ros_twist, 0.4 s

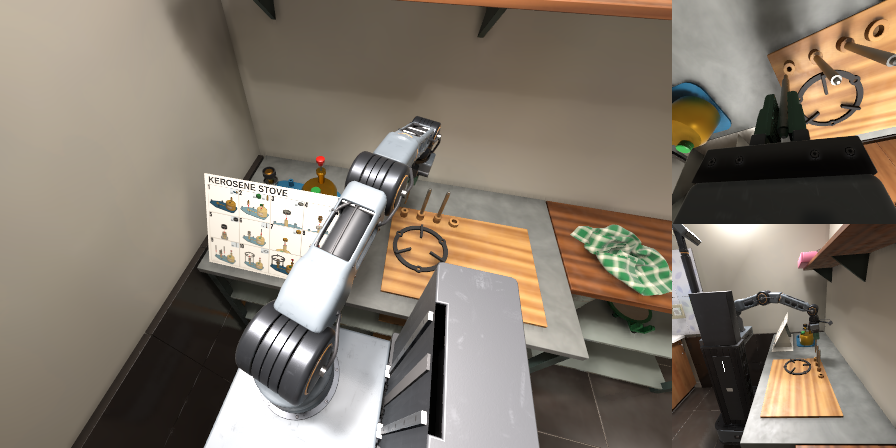R -99 -635 196, -3 -14 -99, -98 18 0, 12. Base. Head -75 52. Camera -41 94 836, 16 -59 -79, -97 -26 0

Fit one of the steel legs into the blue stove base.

twist: {linear: {x: 0.041, y: 0.022, z: 0.112}, angular: {x: -0.01, y: 0.00, z: 0.17}}
gripper: {position: 0.009}
cmd_vel: {linear: {x: 0.000, y: 0.000}, angular: {z: 0.000}}
head: {pan: 0.00, tilt: 0.00}
